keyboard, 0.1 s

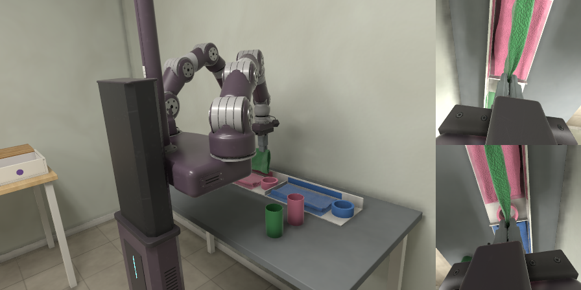R 176 414 1299, 0 100 0, 75 0 66, 7. L 63 421 1434, 0 100 0, -77 0 -64, 6. Base. Camera 593, -2 28 96, 100 7 0

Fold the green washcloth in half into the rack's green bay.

R> d1 s1 x1 L> d1 s1 x1 B 1 8 0.0
